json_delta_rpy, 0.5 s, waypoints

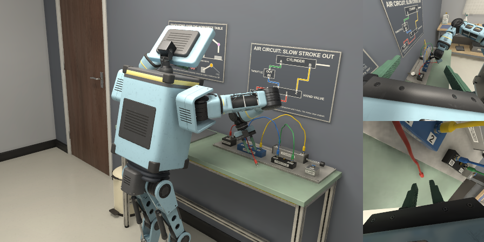R 408 -299 86, 8 -49 -87, 66 -63 42, 30. L 389 159 499, 34 -88 -32, -93 -26 -26, 110. Base. Camera -1138 -1263 812, 68 66 -31, 70 -71 2

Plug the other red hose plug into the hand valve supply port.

{"right": {"position": {"x": -0.9, "y": -10.0, "z": -17.2}, "rotation": {"roll": 0.0, "pitch": -0.1, "yaw": 0.0}, "grip": 0.20}, "left": {"position": {"x": 0.2, "y": 0.0, "z": -0.4}, "rotation": {"roll": 0.1, "pitch": 0.2, "yaw": 0.2}}, "base": {"forward": -0.8, "left": 0.1, "turn_left": 0.0}}
